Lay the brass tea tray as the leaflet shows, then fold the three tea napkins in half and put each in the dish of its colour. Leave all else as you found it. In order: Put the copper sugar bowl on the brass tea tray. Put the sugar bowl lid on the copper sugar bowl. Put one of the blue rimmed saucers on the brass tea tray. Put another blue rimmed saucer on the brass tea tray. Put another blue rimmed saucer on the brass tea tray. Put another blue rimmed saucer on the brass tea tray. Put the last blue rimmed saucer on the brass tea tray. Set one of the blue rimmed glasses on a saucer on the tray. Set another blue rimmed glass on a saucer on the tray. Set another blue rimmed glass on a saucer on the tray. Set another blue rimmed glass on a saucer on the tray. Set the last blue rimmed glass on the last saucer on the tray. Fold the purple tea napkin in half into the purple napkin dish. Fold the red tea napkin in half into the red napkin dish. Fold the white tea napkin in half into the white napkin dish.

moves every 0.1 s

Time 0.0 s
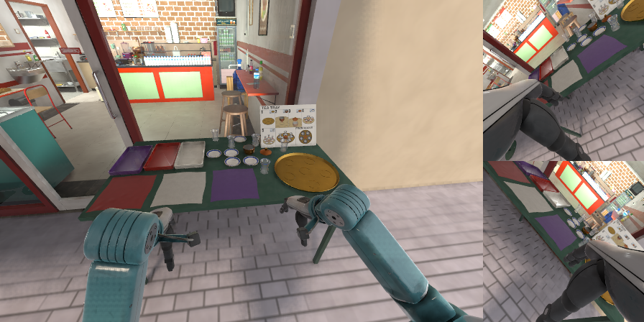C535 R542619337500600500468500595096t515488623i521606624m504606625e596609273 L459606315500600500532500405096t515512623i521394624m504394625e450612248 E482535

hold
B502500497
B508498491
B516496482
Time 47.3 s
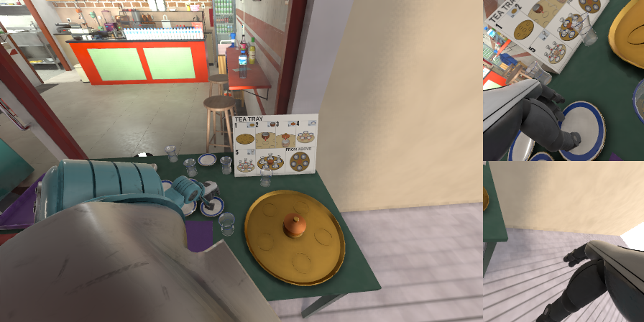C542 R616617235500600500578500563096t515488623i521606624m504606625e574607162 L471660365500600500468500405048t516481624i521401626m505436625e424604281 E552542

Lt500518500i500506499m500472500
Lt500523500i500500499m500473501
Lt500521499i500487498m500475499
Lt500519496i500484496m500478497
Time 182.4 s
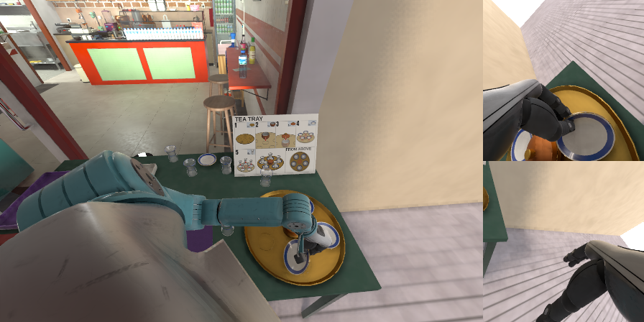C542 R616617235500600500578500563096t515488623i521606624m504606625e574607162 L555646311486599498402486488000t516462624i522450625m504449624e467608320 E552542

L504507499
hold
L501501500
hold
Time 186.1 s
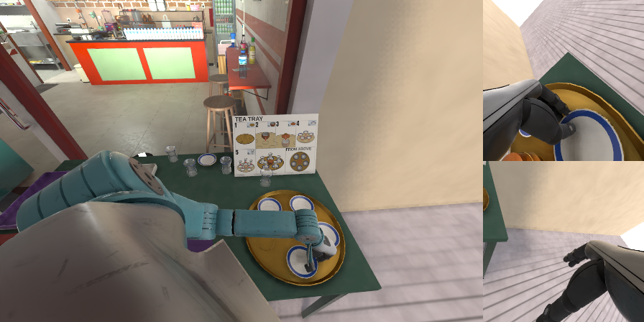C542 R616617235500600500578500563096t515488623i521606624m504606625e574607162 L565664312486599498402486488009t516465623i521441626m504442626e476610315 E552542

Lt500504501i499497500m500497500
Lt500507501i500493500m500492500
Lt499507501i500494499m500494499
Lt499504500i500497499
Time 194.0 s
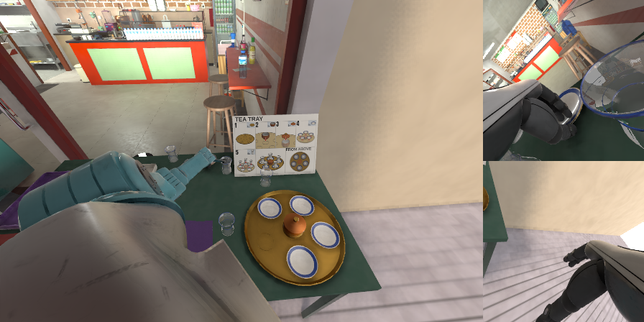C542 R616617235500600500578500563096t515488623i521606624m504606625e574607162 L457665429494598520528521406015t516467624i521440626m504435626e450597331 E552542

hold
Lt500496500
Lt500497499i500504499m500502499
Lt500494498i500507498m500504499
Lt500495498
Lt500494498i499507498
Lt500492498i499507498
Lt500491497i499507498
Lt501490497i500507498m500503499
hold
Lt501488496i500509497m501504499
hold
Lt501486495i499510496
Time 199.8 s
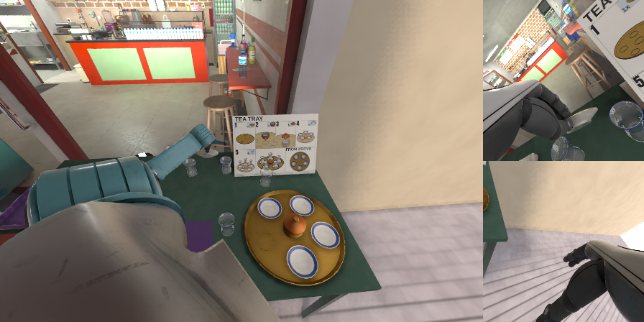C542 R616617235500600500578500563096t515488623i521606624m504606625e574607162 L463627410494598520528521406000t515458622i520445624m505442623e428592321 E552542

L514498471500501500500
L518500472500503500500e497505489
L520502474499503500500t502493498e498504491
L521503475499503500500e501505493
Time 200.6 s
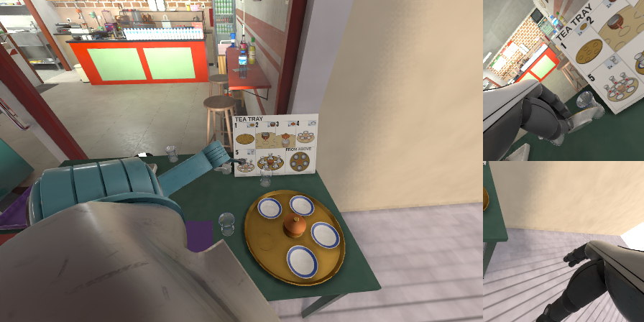C542 R616617235500600500578500563096t515488623i521606624m504606625e574607162 L481629390496598520520521404000t515458623i520446624m505442623e428598313 E552542

L523505476500504499500
L523505476500504500500e506506496
L523504477500504500500e506506498
L523504476500504500500e508507496
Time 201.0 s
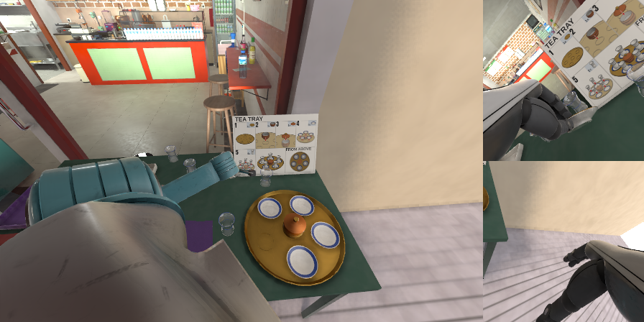C542 R616617235500600500578500563096t515488623i521606624m504606625e574607162 L490631380497598521514521403000t515458623i520446624m505442623e431601311 E552542

L522504476500503500500e510508495
L522503476500503500500
L522504475499503500500
L523504476499503500500
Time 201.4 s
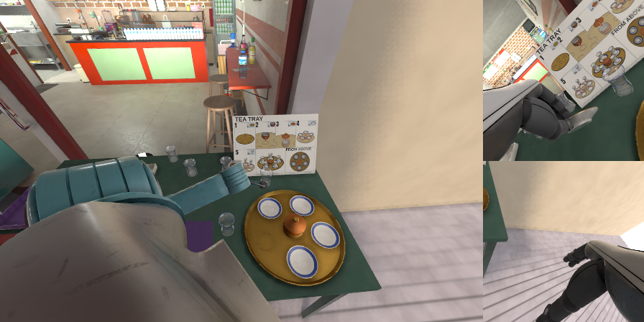C542 R616617235500600500578500563096t515488623i521606624m504606625e574607162 L500633370498598520510521403000t515458623i520446624m505442623e435605309 E552542

L523503476500503500500
L522503476500502500500
L521503476500502500500
L522503476499502500500e515508495
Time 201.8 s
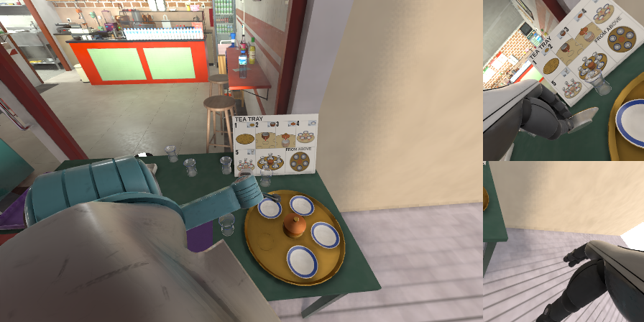C542 R616617235500600500578500563096t515488623i521606624m504606625e574607162 L509634360498598521507521402000t515458623i520446624m505442623e442609306 E552542

L522503475500503500500e515507495
L521505475500503500500e515508493
L520506474e515508490
L518506474499501499500
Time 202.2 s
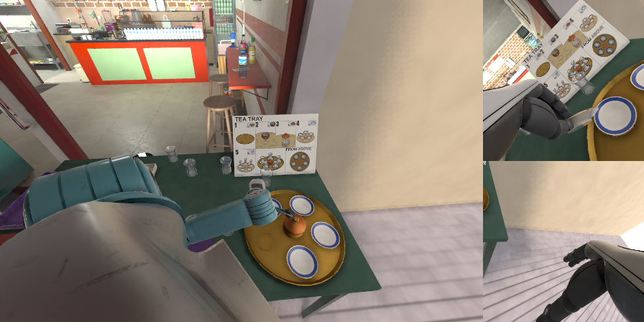C542 R616617235500600500578500563096t515488623i521606624m504606625e574607162 L518636350499598521504521402000t515458623i520446624m505442623e448612303 E552542

L515507473
L511509473500501500500
L509509474
L508509476
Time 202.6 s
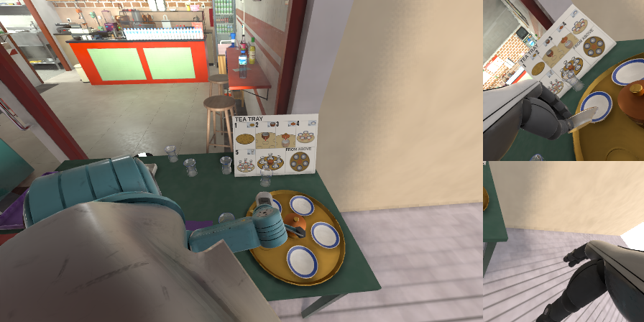C542 R616617235500600500578500563096t515488623i521606624m504606625e574607162 L523639339500598521503521402000t515458623i520446624m505442623e452615297 E552542

L508509479
L506510482
L505510485
L504510488i500509497m500503499e501501496
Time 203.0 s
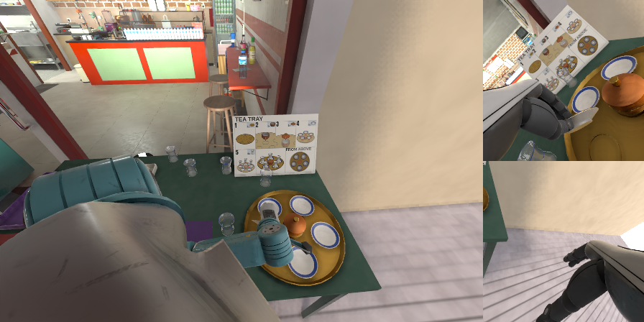C542 R616617235500600500578500563096t515488623i521606624m504606625e574607162 L525643332500598521503521402000t515458623i520446624m505442623e454616292 E552542

L503509492
L501508495
L500506496t501491497
L500504497
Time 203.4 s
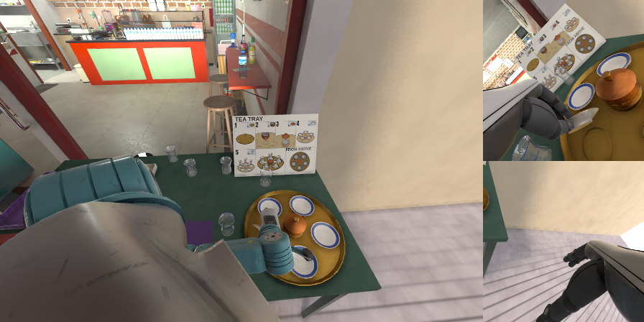C542 R616617235500600500578500563096t515488623i521606624m504606625e574607162 L526647329500598521503521402000t515459623i521446625m505443623e454616291 E552542

hold
hold
hold
L499502500t501493498i499508497
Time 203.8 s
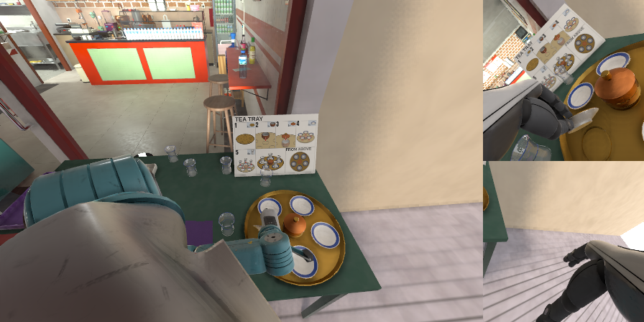C542 R616617235500600500578500563096t515488623i521606624m504606625e574607162 L526647329500598521503521402000t515458623i521446625m505442623e454616291 E552542

L499505499t501494498i499507497
L499507497t501495498m500502499
L500507494i500506498
L500508492m500501500
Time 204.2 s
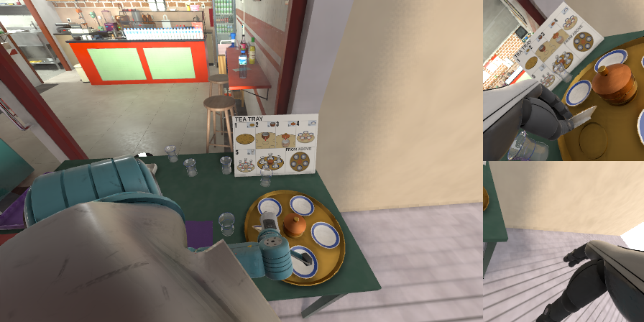C542 R616617235500600500578500563096t515488623i521606624m504606625e574607162 L526650328500598521503521402000t515459623i521446625m505443623e454616290 E552542

L500508491i500505498
L500508491t501495499
L500509492
L500509492
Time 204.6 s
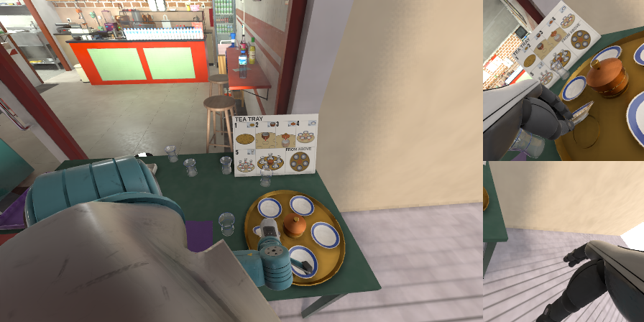C542 R616617235500600500578500563096t515488623i521606624m504606625e574607162 L526653324500598521503521402001t515460624i521447625m505443623e453616287 E552542

L500509493t501494498i500504499
L500509493t501493498
L500510493
L500510493
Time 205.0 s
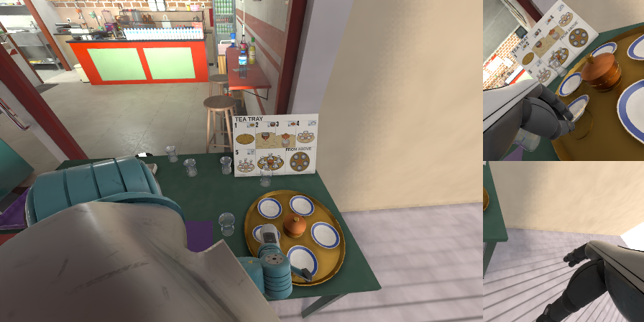C542 R616617235500600500578500563096t515488623i521606624m504606625e574607162 L526657321500598521503521402002t515461624i522446625m505443623e453617285 E552542

L499510493
L500508494
L500508495
L500506496
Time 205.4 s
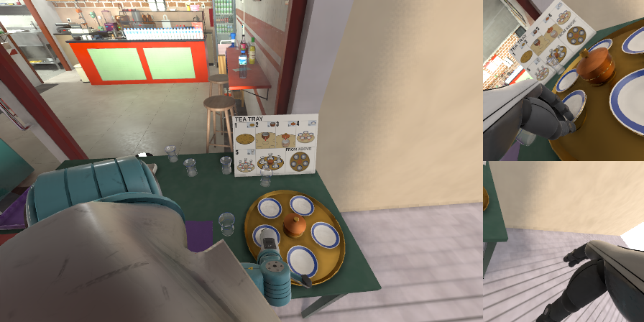C542 R616617235500600500578500563096t515488623i521606624m504606625e574607162 L526660319500598521503521402004t515463625i522446625m505442623e453617283 E552542

L500505496m499500500
hold
L500502499
hold
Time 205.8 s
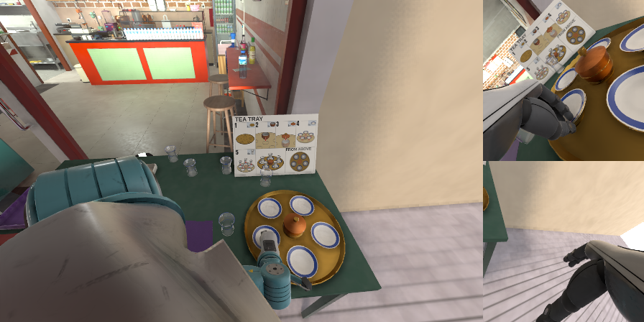C542 R616617235500600500578500563096t515488623i521606624m504606625e574607162 L526661318500598521503521402005t515464625i522446625m504442623e453617283 E552542

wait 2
L499501499
L499502499
L499503498
L499503498
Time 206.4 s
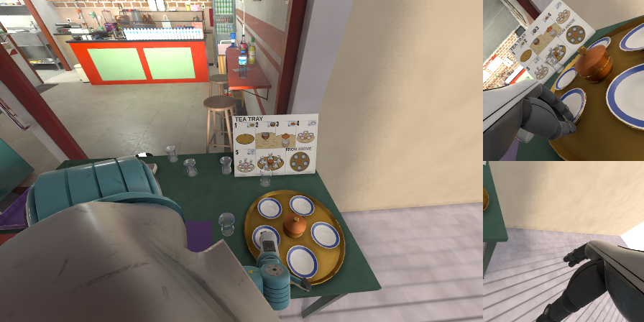C542 R616617235500600500578500563096t515488623i521606624m504606625e574607162 L525662318500598521503521402006t515464625i522446625m504442623e453617283 E552542

L499503497
L499502498
hold
hold
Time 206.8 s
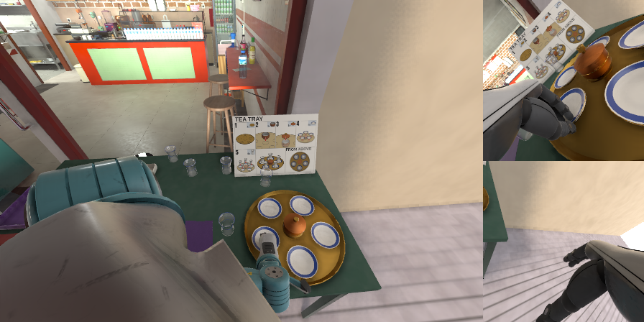C542 R616617235500600500578500563096t515488623i521606624m504606625e574607162 L525663317500598521503521402006t515464625i522446625m504441623e452617282 E552542

L499501499
L499502499
L499502500
L499502500t501491497i499503499m500501500
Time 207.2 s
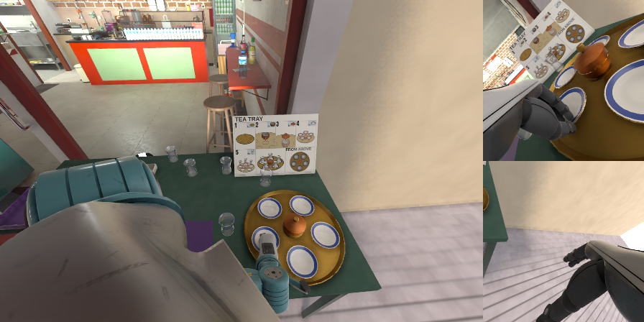C542 R616617235500600500578500563096t515488623i521606624m504606625e574607162 L525663317500598521503521402006t515465625i522446625m504441623e452617282 E552542

Lt500497499i500501500
Lt500501500i500499500m500499500
Li500498500
Lt500501500i500498500m500498500
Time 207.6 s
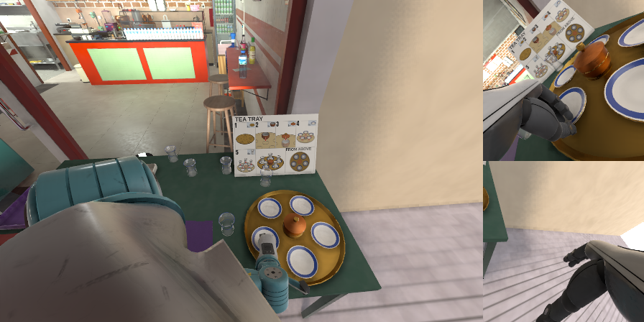C542 R616617235500600500578500563096t515488623i521606624m504606625e574607162 L525663317500598521503521402009t515466625i521445625m504440623e452616282 E552542

hold
Lt500502500i500497500m500497500
Lt500506499i500492500m500494501
Lt500505499
Lt500503499m500497501
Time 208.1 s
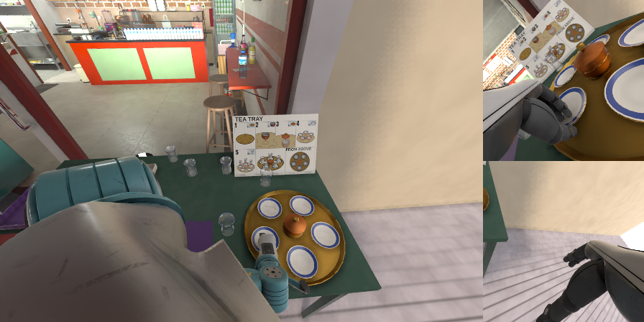C542 R616617235500600500578500563096t515488623i521606624m504606625e574607162 L525663317500598521503521402019t515471625i521438625m504435624e452616282 E552542

Li500497500
Lt501504500i500495500m500496501
Lm500497501
hold
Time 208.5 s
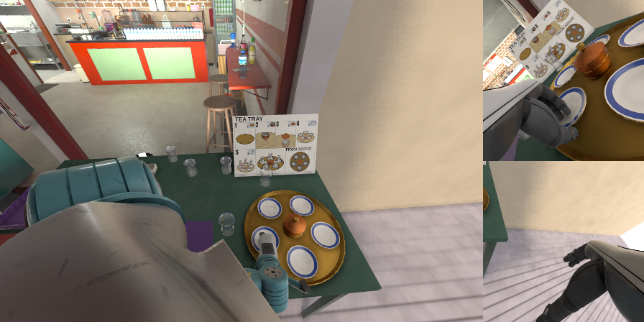C542 R616617235500600500578500563096t515488623i521606624m504606625e574607162 L525663317500598521503521402026t515474624i521433625m504431625e452616282 E552542

hold
hold
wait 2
L500494500t500502500i500498500m501499500e500500504
L500487500500501500500m501498500
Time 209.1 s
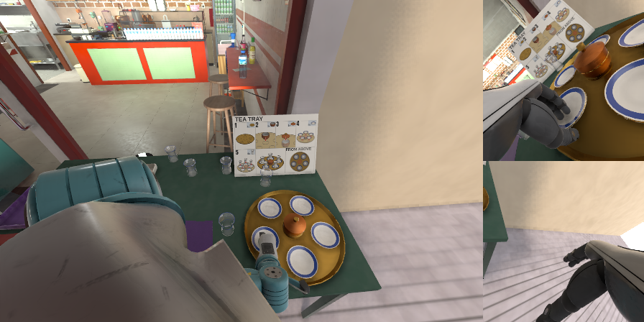C542 R616617235500600500578500563096t515488623i521606624m504606625e574607162 L525662317500598521503521402029t515475624i521431625m504431626e452616282 E552542

L500480503499504500500t500504500i500495500m500496500
L499476508498507501500t500502500i500498500m500498500
L498474514497510501500t500507500i500494500m500494500
L497473518497512500500t500502500i500498500m500498500
